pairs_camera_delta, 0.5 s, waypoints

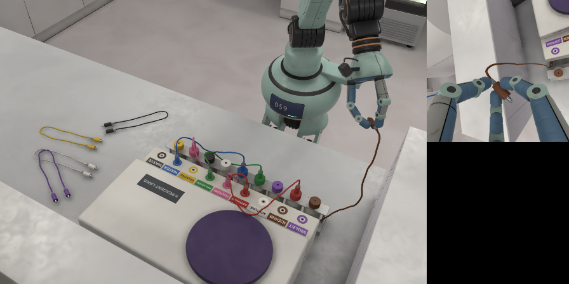R 352 -46 907, 12 99 6, -15 -4 99, 14, tips 0 -19 147, 13 5 147, -12 3 148. Base. Camera 1027, 1 -71 -70

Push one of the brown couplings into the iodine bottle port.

position x=+0 y=-10 z=-9 grip=-14 thumb thumb_x=+0 thumb_y=+0 thumb_z=+0 index index_x=-10 index_y=-1 index_z=-4 middle middle_x=+10 middle_y=-1 middle_z=-4 | base forward=+0 left=+0 turn_left=+0.0
